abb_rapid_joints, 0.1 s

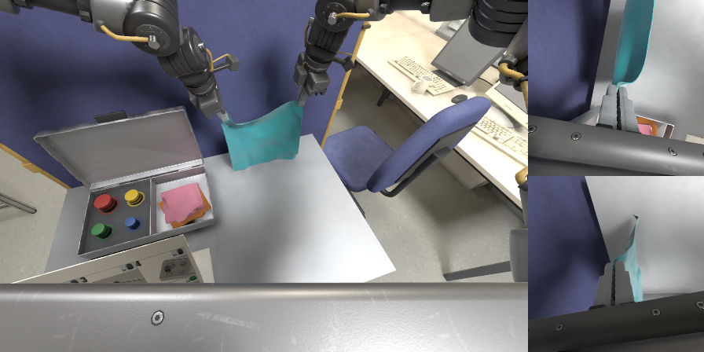R joints 114 11 -121 75 -58 23 51, 655 -115 291, 18 13 -98, -94 -28 -21, 2. L joints 122 19 -125 103 -46 9 -79, 584 114 291, 27 -20 -94, -93 -29 -21, 2. Torso joints 790. Base. Head 0 56. Camera 121 0 673, 56 0 -83, 0 -100 0
T_ROB_R: MoveAbsJ [113.9,10.8,-121.0,75.3,-58.4,23.0,51.2], vmax, fine, tool0;
T_ROB_R: g_MoveTo 1.9;
T_ROB_L: MoveAbsJ [121.6,18.6,-125.5,103.4,-45.8,8.8,-78.9], vmax, fine, tool0;
T_ROB_L: g_MoveTo 1.9;
Set_torso [789.7];
Set_base [0.0,0.0,0.0];
Set_head [-0.1,56.2];

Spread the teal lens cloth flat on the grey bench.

T_ROB_R: MoveAbsJ [114.0,10.8,-121.0,75.3,-58.4,22.9,51.1], vmax, fine, tool0;
T_ROB_R: g_MoveTo 0.9;
T_ROB_L: g_MoveTo 0.0;
